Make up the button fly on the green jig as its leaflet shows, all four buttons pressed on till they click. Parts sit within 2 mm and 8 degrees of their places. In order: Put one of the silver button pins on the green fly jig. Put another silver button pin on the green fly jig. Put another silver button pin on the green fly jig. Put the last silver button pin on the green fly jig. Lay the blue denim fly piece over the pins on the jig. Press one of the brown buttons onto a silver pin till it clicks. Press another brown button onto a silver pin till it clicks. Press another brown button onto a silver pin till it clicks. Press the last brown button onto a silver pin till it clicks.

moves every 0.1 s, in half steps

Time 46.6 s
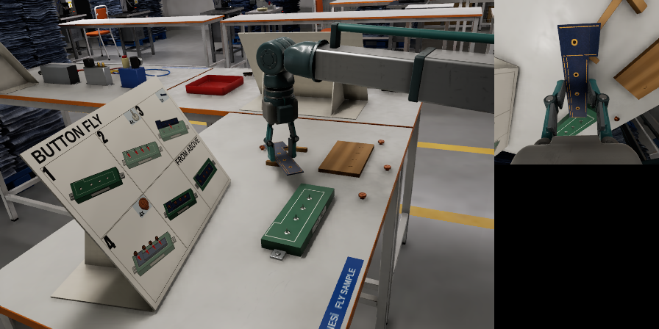C526 R515602470501600501595499531039e535548456

R502502446498424499500
R503502444500424500500
R503502444500424500500
R505502445500426500500
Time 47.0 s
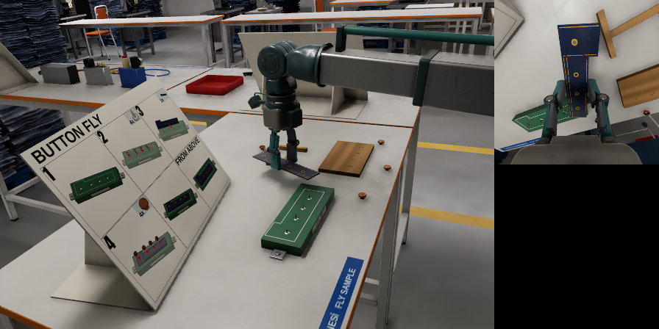C526 R515603461501600501572499569039e536548448

R503502444500426500500
R505502445500424500500
R505502445500424500500
R505502445500424500500
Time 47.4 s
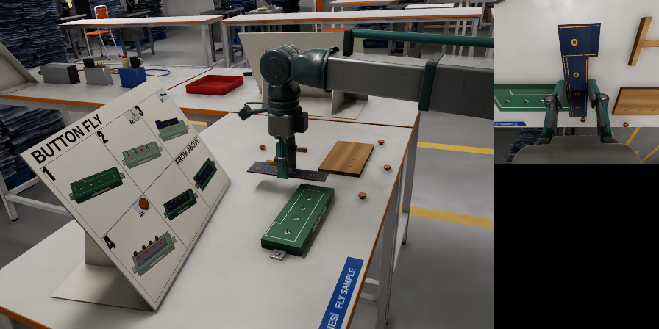C526 R516603452500600502535498594039e537548439

R505500445500424500500
R505500445500424500500
R505500445498424499500
R503502444498424499500
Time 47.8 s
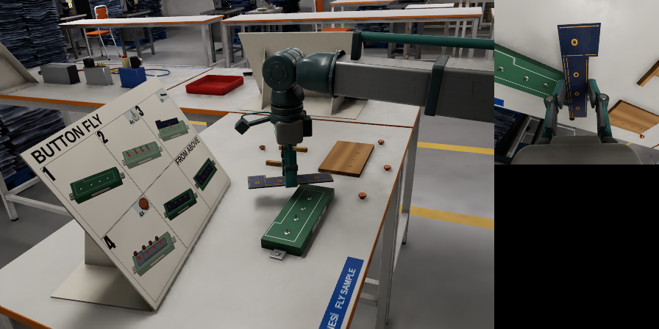C526 R517603443500600502491498600039e538548430

R505500445498424499500
R503500444499424502500
R504500447499426502500
R504502450500426500500
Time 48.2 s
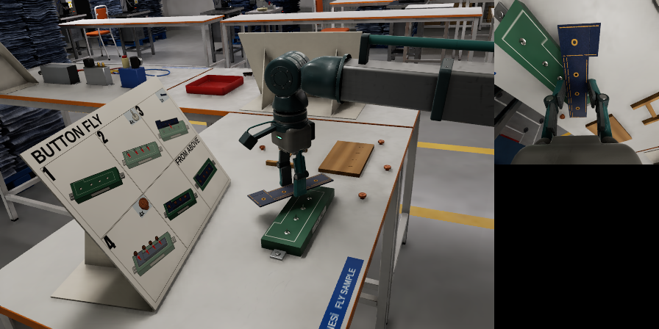C526 R518603433499600501448499586039e540549422

R504502452500424500500
R505502458500426500500
R503502467500436500500
R503500477500452500500
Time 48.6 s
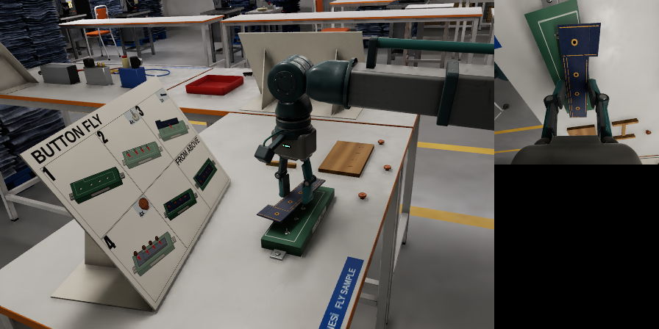C526 R518603426499600501417499556039e541549416

R501500486500470500500
hold
R500500497
hold
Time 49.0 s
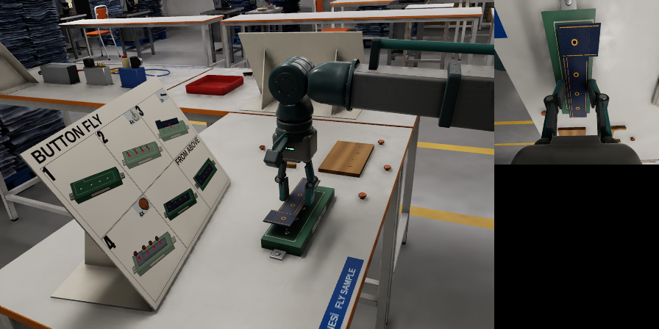C526 R518603424499600501410499545039e541549414

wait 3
R502504497
R505510497
R508514493
R507516495
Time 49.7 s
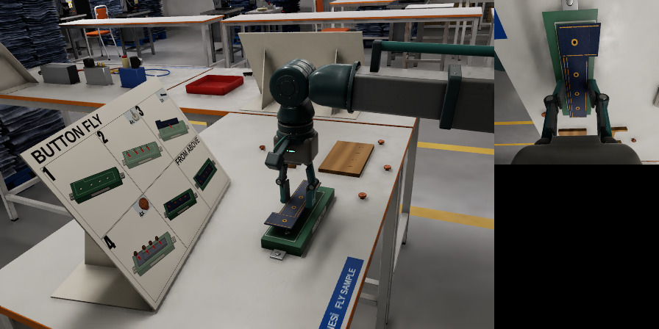C526 R519605424499600501411499545039e542550414

R504516495
R502514497
R501514498500498500500
R500512500
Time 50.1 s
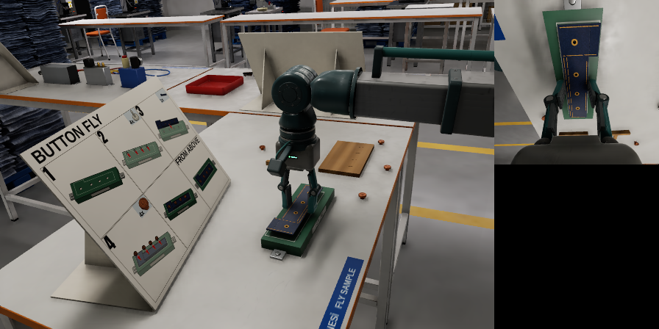C526 R519607423499600500410499545039e542552413

R500512500
R500510500
R500508500
R500506500
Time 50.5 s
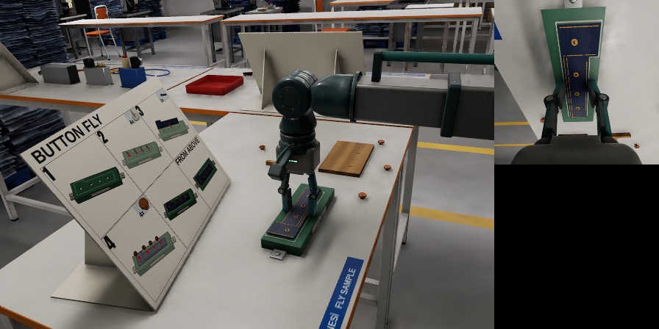C526 R519609423499600501410499544039e542554413

hold
hold
hold
R500500500500500500515
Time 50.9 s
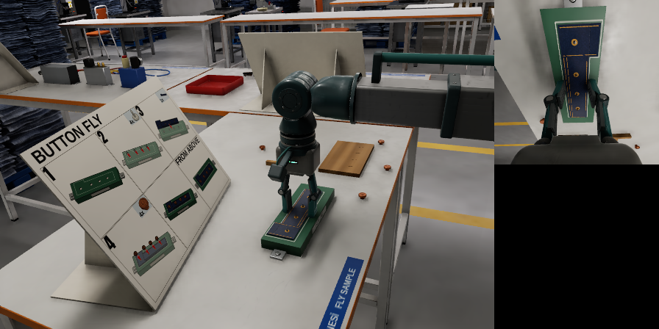C526 R519610423499600501410499544039e542554413

R500500500500500500511
hold
hold
R500498500
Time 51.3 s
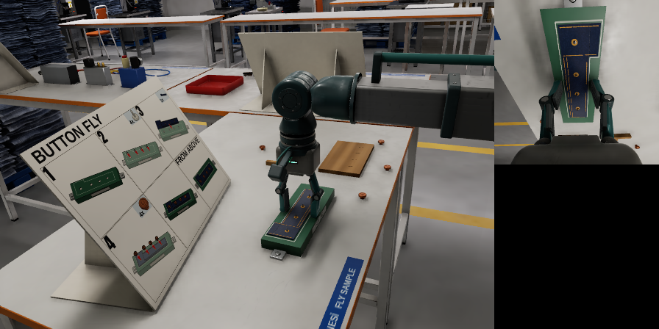C526 R519610423499600501410499544050e542554413

R500488500
R504476501
R517458508
R538448517500500500477
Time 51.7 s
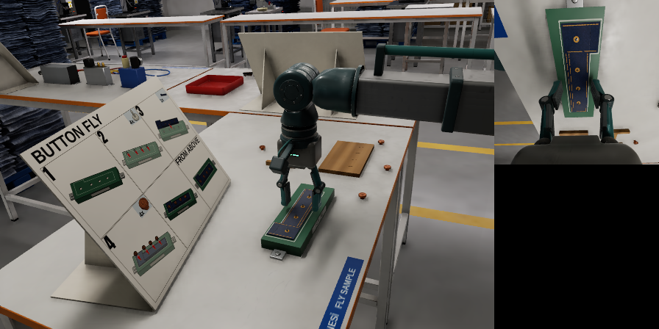C526 R521605424499600501410499544050e543551413

R571458536
R601478549
R619496558
R621504560
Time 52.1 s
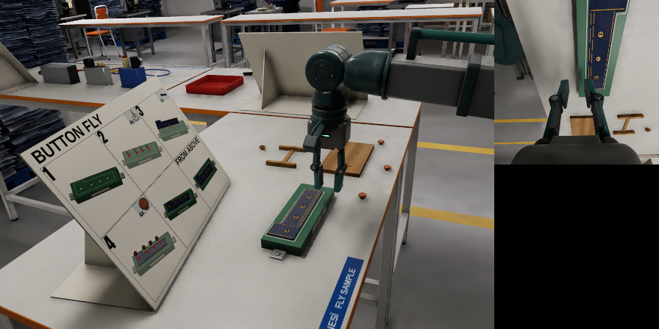C526 R538601432499600500410499544027e557547419

R609516553
R592528545
R566532532
R544528522
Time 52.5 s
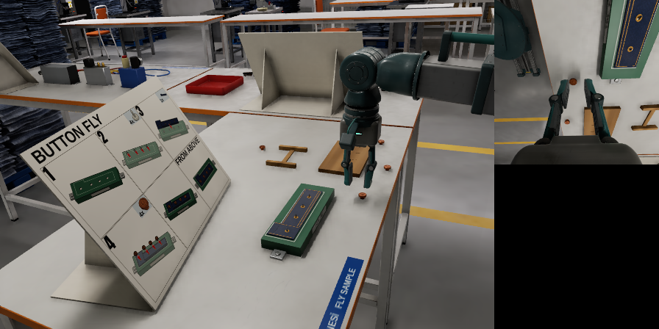C526 R552605439499600500410499544027e572550425

R524520511
R514514508
R508508503
hold
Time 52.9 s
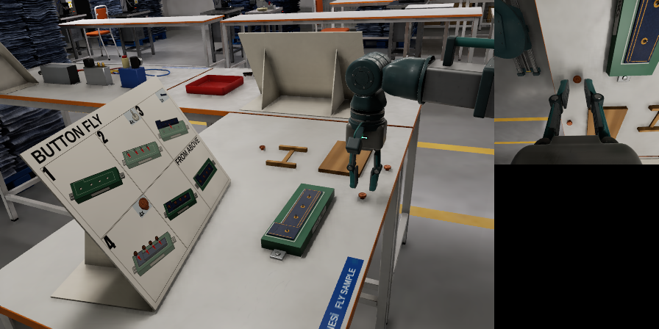C526 R555608441499600500410499544027e575553426

hold
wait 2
R497512500
R497522500
R497530500
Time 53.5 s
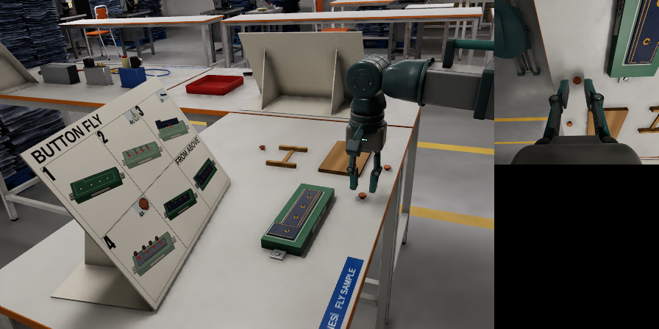C526 R555609441499600501410499544027e575554426

R500528500
R500522500
R500514500
R500508500
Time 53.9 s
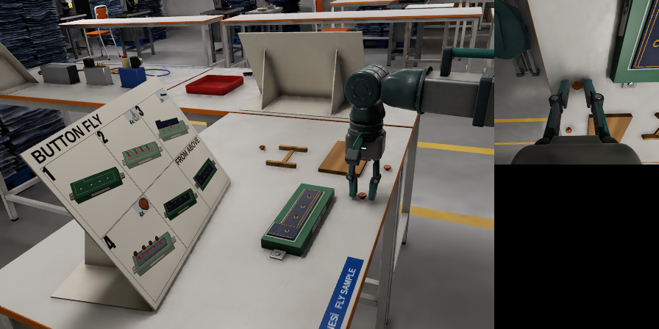C526 R555613441499600500410499544027e575557426

hold
hold
R500500500500500500473
hold
hold
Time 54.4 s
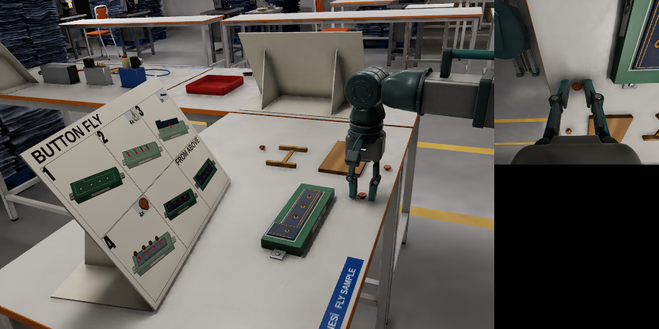C526 R555614441499600501410499544026e575558426

hold
hold
hold
hold
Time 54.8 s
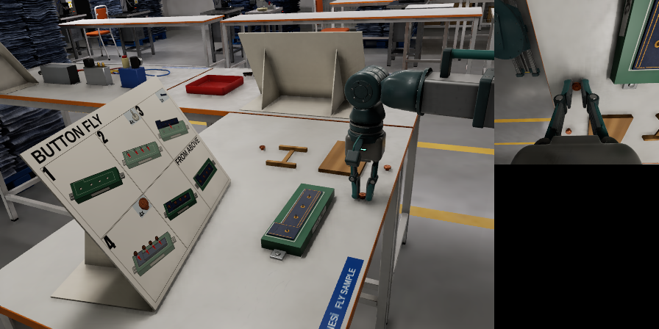C526 R555614441499600500410499544015e575558426

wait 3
R500490500
R500476500
R495456496
R487442490
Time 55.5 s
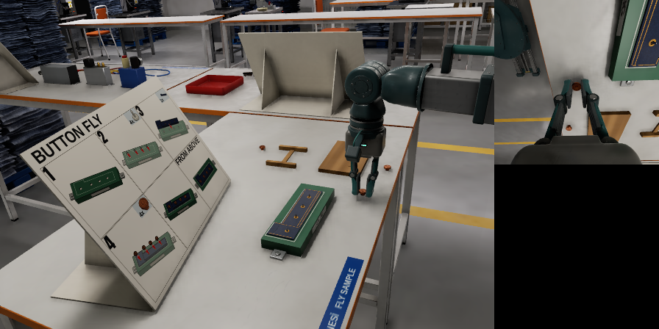C526 R555610441499600501410499544015e575555426

R461446469
R435460446
R413480429
R403494423
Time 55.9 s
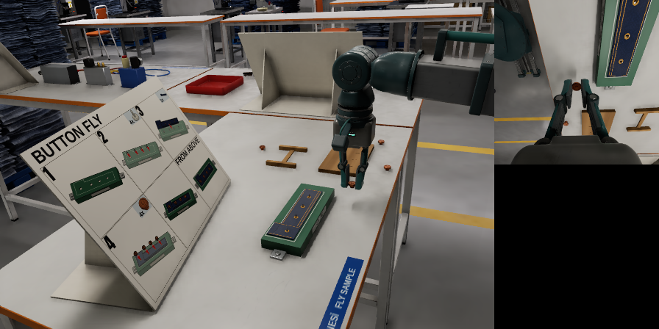C526 R546603433499600501410499544015e567549420

R399500421
R398502420
R398502420
R400500424
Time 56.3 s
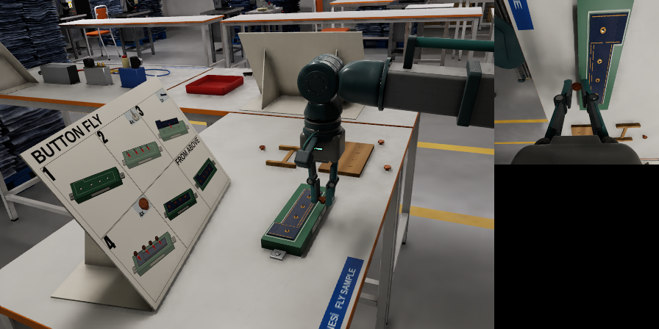C526 R528603419499600501410499544015e551549409

R409500431
R422502441
R443502455
R461502469
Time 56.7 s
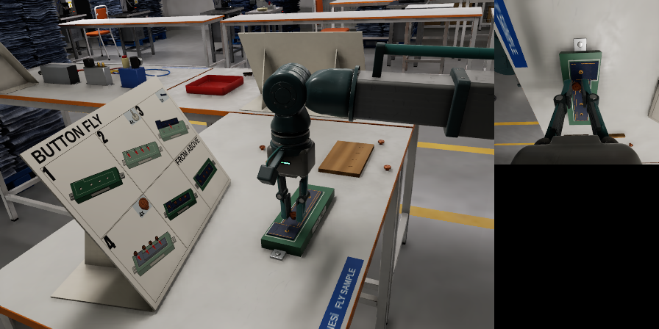C526 R514603409499600501410499544015e538549400

R476500481
R486500489
R492500494
hold
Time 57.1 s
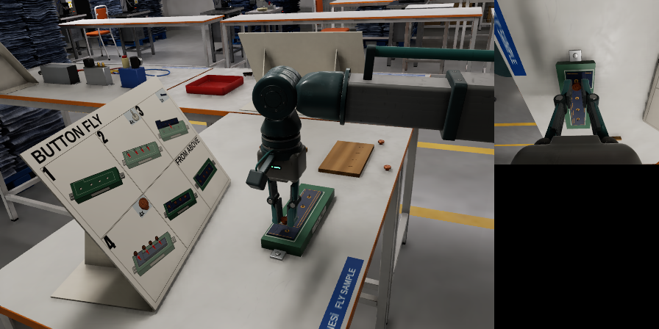C526 R511603406499600501410499544015e535549398

hold
hold
hold
R503510505
R507520511
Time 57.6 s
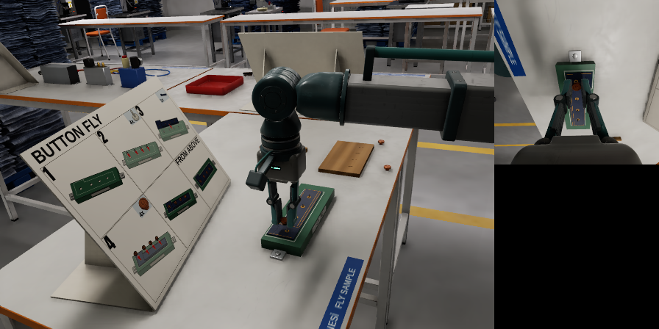C526 R511604406499600501410499544015e535549398

R507526511
R504522508
R500516503
R500512500
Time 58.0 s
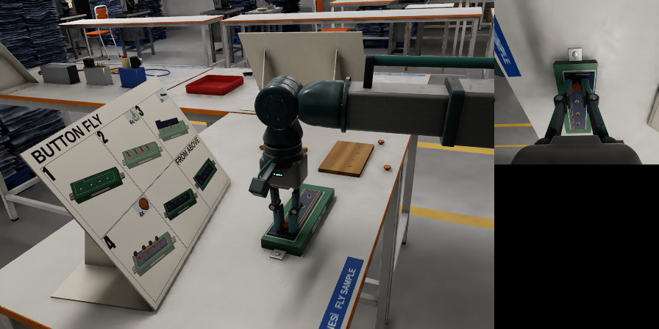C526 R512608408499600500410499544015e536552400

R500510500
R500508500
hold
hold
hold
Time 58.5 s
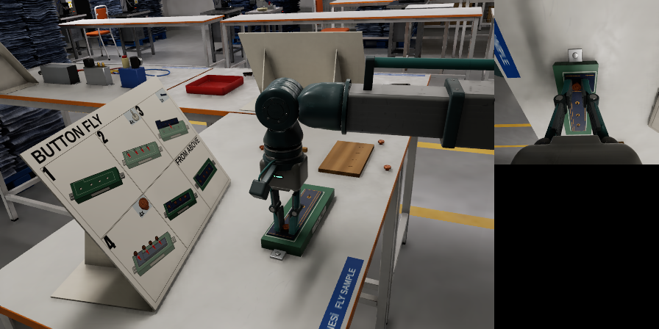C526 R512608407499600500410499544015e536553400

R500500500
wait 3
R500500500500500500514
R499502502500500500511
hold
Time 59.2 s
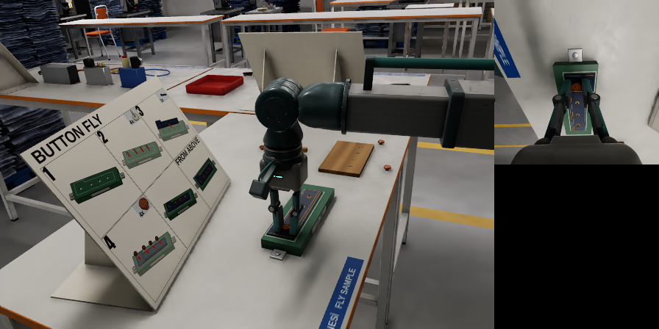C526 R512608407499600500410499544023e536553400

R500500500
hold
hold
R500496500
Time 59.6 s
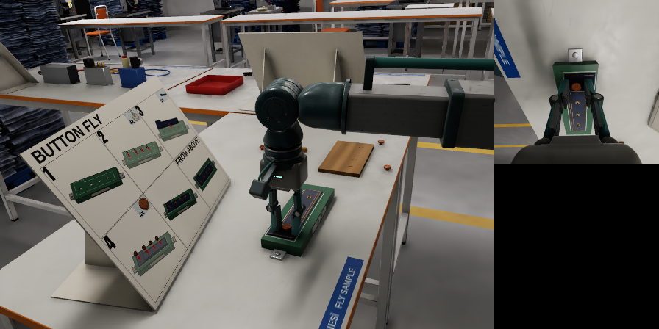C526 R512608407499600500410499544026e536553400

R502488501
R509476507
R524460519
R542456538
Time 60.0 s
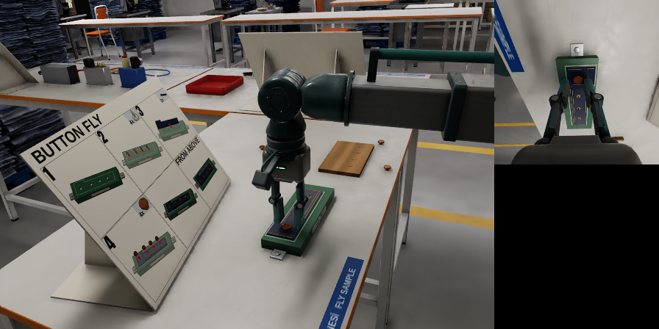C526 R514604409499600500410499544026e537550401

R566466562
R585484582
R597494594
R600500596
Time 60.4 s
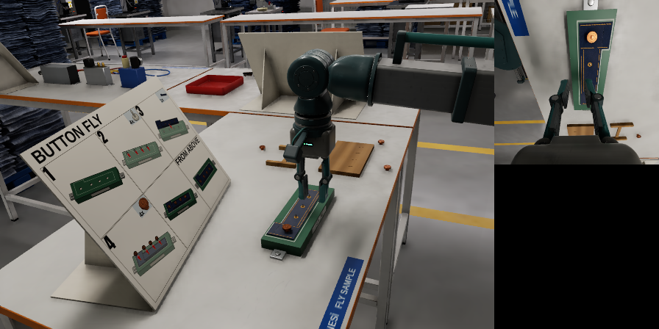C526 R528600423499600500410499544026e549546411

R601504595
R601506595
R602504600
R602502603
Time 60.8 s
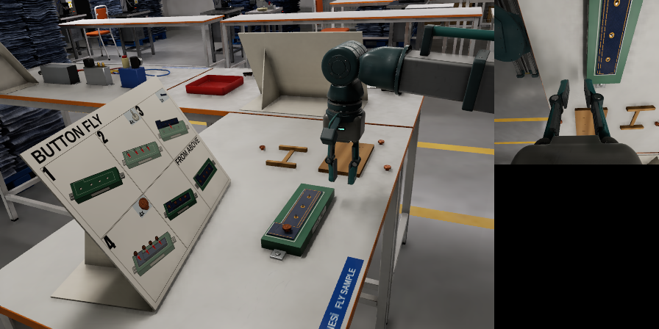C526 R545601440498600500410499544026e565547424

R603500602
R604500597
R603502596
R597508594
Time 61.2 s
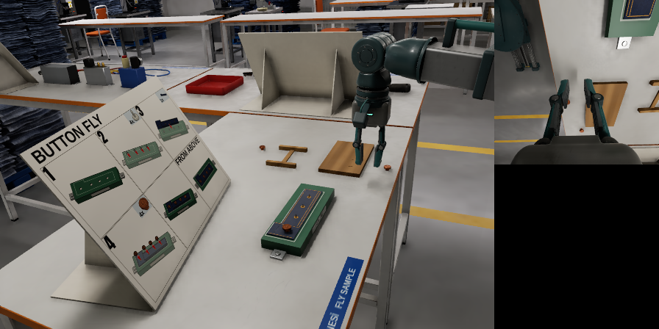C526 R563601457498600500410499544026e580547439

R584518584
R566524568
R547526547
R529524531
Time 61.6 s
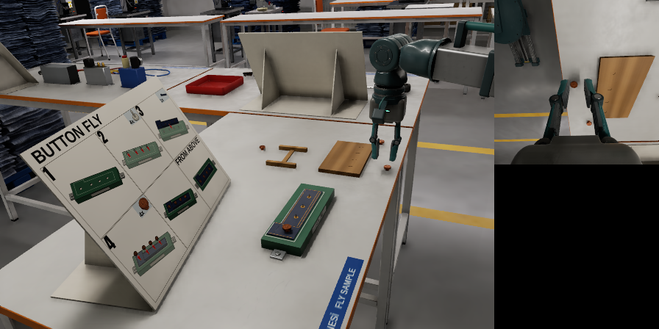C526 R574605468499600500410499544026e590550449

R519520518
R510514510
hold
hold
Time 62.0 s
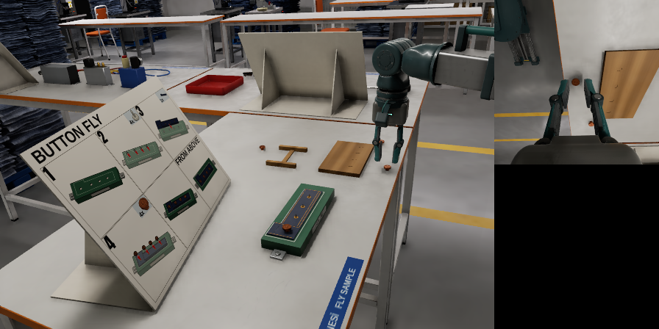C526 R576607470499600500410499544026e592552451

hold
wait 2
R503512502
R506522505
R506530505
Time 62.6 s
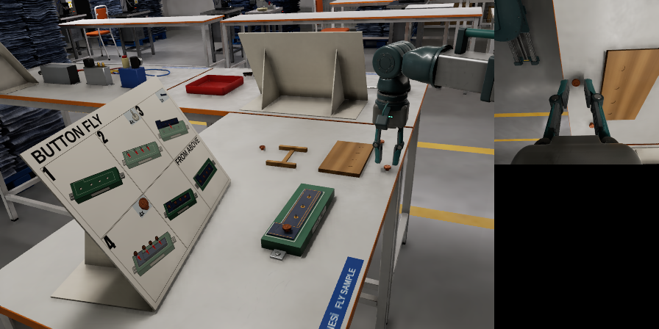C526 R576610470499600500410499544026e593554451

R505528504
R503522502
R502516501
hold
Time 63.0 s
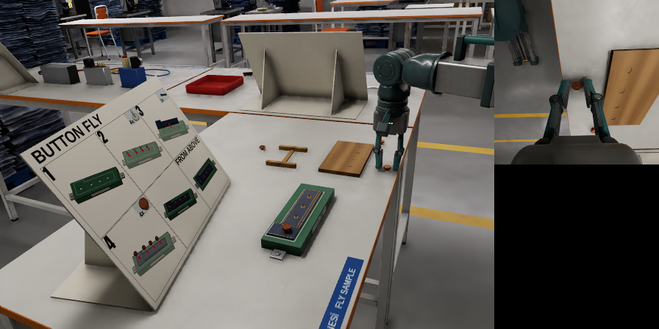C526 R577613471499600500410499544026e593557452

hold
hold
R500500500500500500474
hold
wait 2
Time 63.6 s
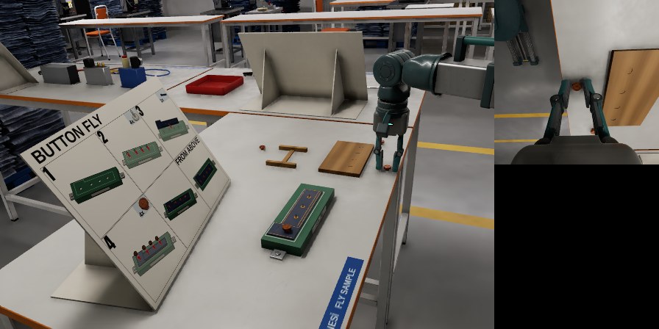C526 R577614471499600500410499544020e593558452

hold
hold
hold
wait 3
R500490500
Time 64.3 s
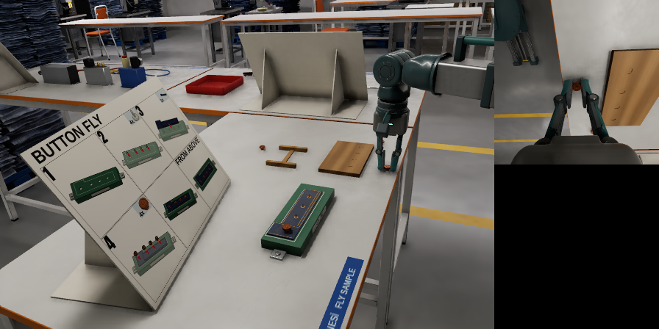C526 R577614471499600500410499544015e593558452

R498476499
R497454495
R488438486
R463444463
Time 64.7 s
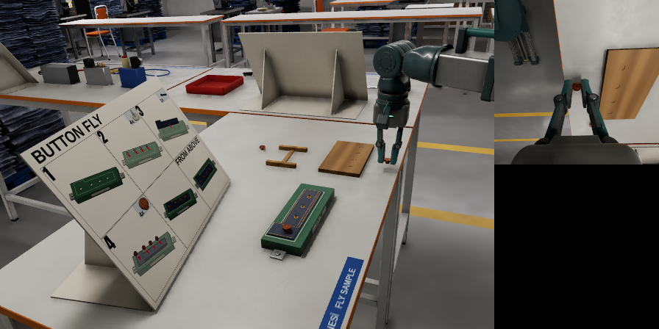C526 R576607470499600500410499544015e593552451

R435460441
R411480422
R400492416
R399498415
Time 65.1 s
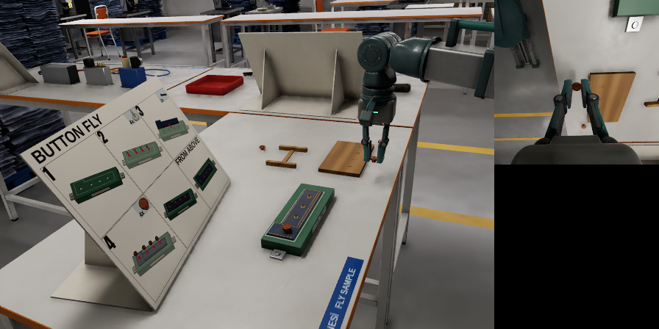C526 R563602459499600501410499544015e581548441

R402502415
R403504413
R404506409
R402504408
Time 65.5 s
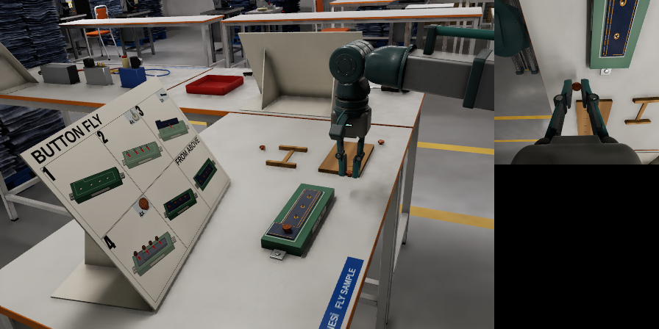C526 R546603444499600501410499544015e567548429

R402502408
R401500412
R403502416
R410502424
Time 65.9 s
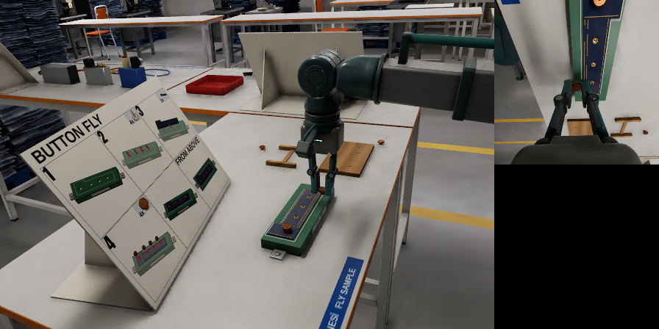C526 R530603428499600501410499544015e552548417

R422502434
R441500449
R459500465
R475500477
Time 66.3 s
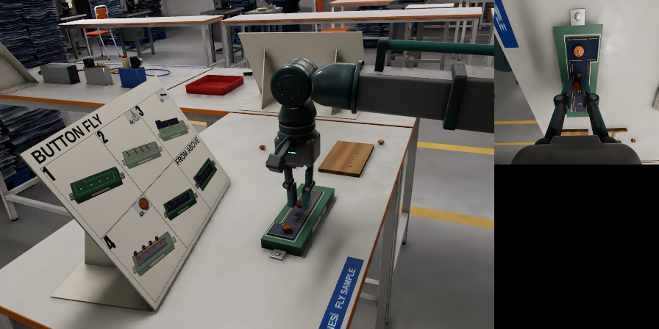C526 R518603418499600501410499544015e541549409

R484500488
hold
hold
hold
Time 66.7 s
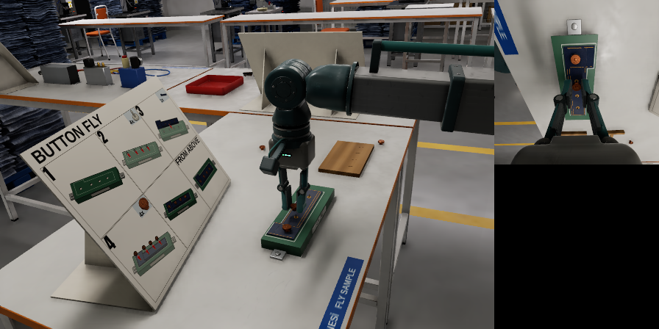C526 R516603417499600500410499544015e540549408

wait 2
R502510504
R505520509
R504526511
R502522507
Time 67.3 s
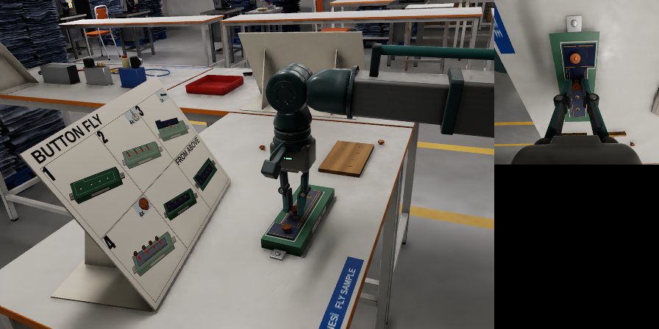C526 R517606418499600500410499544015e540551409

R500518503
R502514501
R502510501
R502508501
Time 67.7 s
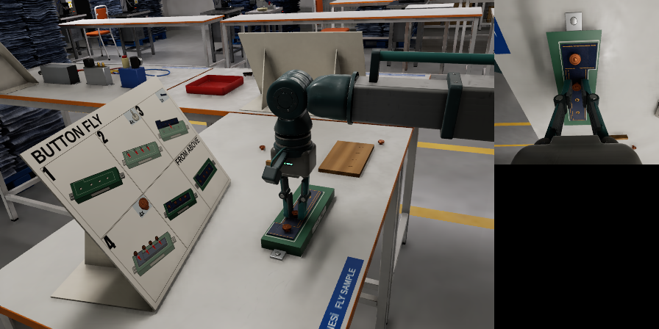C526 R517608418499600500410499544015e540553409

hold
hold
R500500500
hold
hold
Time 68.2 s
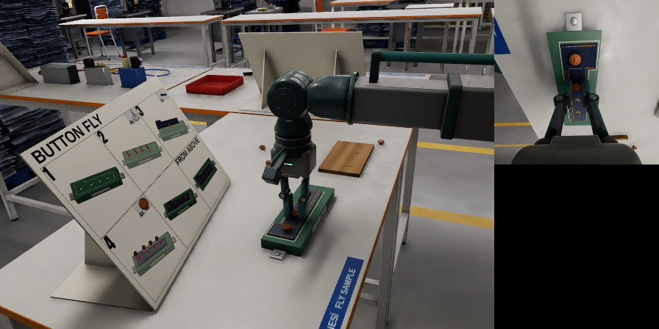C526 R517608418499600500410499544015e540553409

hold
R499500502500500500514
R499502502500500500510
hold
R500500500
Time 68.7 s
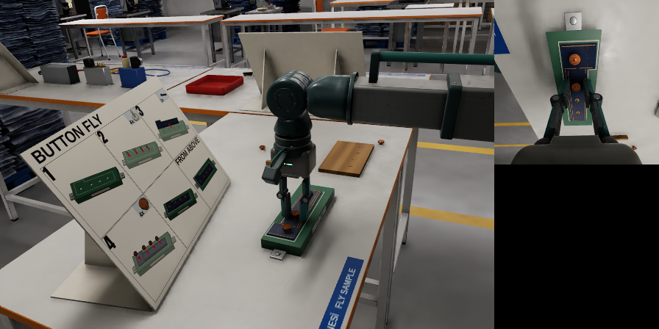C526 R517608418499600500410499544028e540553409

hold
R502492501
R502484504
R500470516
